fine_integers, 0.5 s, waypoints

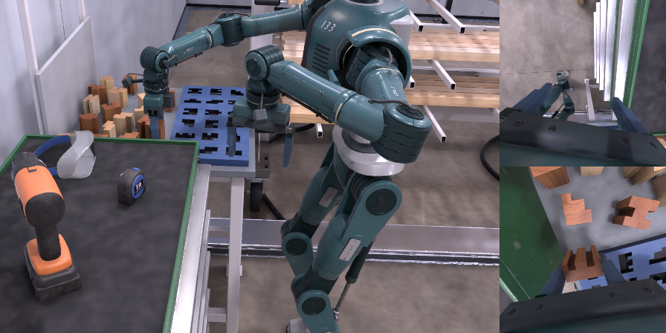R 554 -48 90, 1 0 -100, -12 -99 0, 57. L 301 340 233, 0 0 -100, 94 -34 0, 110. Base. Camera 408 1358 825, -7 -85 -52, -100 6 4
55426,-4815,9034,-31326,1933,-132,5746,30053,33982,23328,25745,17972,-4,11000,0,0,0

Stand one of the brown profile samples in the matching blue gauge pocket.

52695,-8205,9283,-29573,10571,-83,5264,30062,33969,23332,25745,17973,0,11000,0,1,0
